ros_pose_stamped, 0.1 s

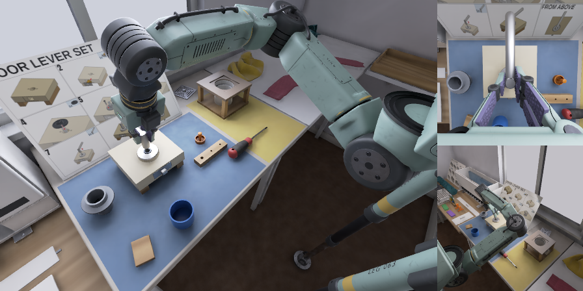R 671 285 138, 34 -1 -94, -1 -100 1, 17. Base. Camera 301 421 504, 44 -50 -75, -72 -69 4
pose: {position: {x: 0.6714, y: 0.2851, z: 0.1385}, orientation: {x: 0.985, y: -0.003, z: 0.174, w: 0.004}}
gripper: {position: 0.0166}
base: {forward: 0.0000, left: 0.0000, turn_left: 0.000}

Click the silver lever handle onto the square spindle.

pose: {position: {x: 0.6699, y: 0.2850, z: 0.1355}, orientation: {x: 0.985, y: -0.003, z: 0.175, w: 0.002}}
gripper: {position: 0.0004}
base: {forward: 0.0000, left: 0.0001, turn_left: 0.000}
